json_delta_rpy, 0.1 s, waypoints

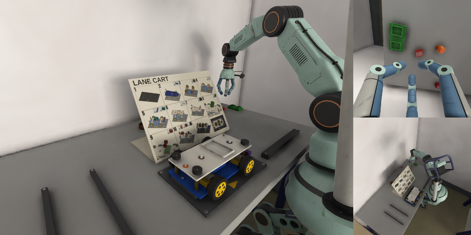R 522 -226 107, 2 -1 -100, 35 94 0, 31, tips 0 -24 146, 21 12 147, -20 12 147. Base. Camera -94 687 360, 71 -60 -37, -64 -77 0

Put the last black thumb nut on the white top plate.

{"arm": {"position": {"x": 71.2, "y": -38.8, "z": -17.9}, "rotation": {"roll": -0.4, "pitch": -0.5, "yaw": 8.0}, "thumb": {"thumb_x": 0.0, "thumb_y": 0.3, "thumb_z": -0.1}, "index": {"index_x": -0.3, "index_y": -0.9, "index_z": 0.2}, "middle": {"middle_x": 0.0, "middle_y": -0.1, "middle_z": 0.0}}, "base": {"forward": 0.1, "left": -0.2, "turn_left": 0.0}}
